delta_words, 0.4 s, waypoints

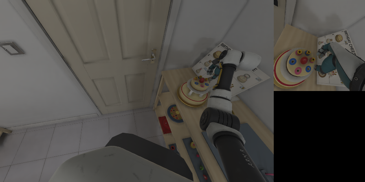R 486 477 476, 2 100 0, 19 -1 98, 34, tips 15 22 125, 24 71 126, 6 71 126, -10 40 66, -22 39 59. Base. Camera 695, 0 80 59, 100 0 0

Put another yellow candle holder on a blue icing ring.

R right 34 down 13 near 51 cw 8 open 1t500500500i500500500m500500500r500500500l500500500 B500500500
